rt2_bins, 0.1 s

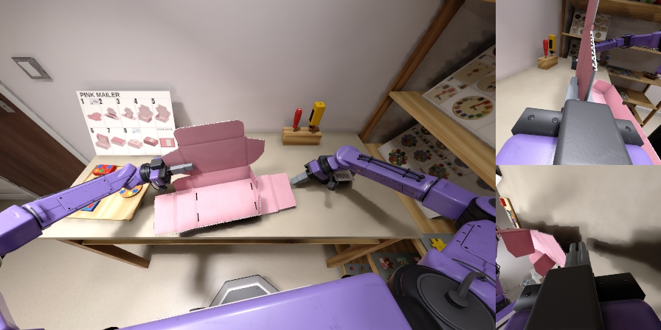R 487 -282 34, 12 70 -70, 1 -70 -71, 4. L 531 124 172, 3 -100 6, -100 -3 -1, 7. Base. Camera 126 -13 620, 63 -11 -77, -17 -99 0

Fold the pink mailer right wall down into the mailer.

0 128 129 127 128 128 128 236 128 128 128 128 128 128 254 128 128 128
